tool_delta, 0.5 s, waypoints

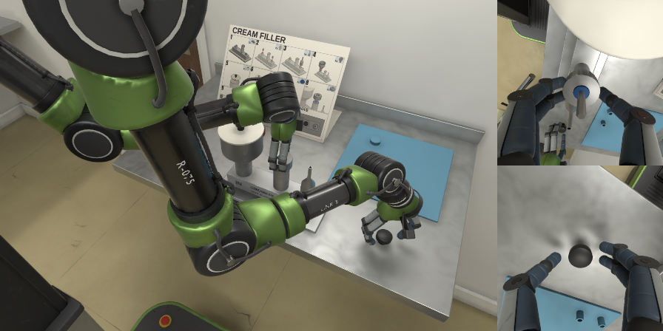R 301 719 458, 0 100 -1, -100 0 -5, 57, tips 0 -38 146, 12 36 146, -12 36 147. L 58 592 603, -1 100 -1, 32 2 95, 43, tips 0 33 145, 12 -28 146, -12 -26 146. Base. Camera 754, -3 71 70, 100 4 0

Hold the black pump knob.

R500499506500500500457t500516499i500487500m500486500 L498500500499500561503t500502500i500499500m500497500 B500500500
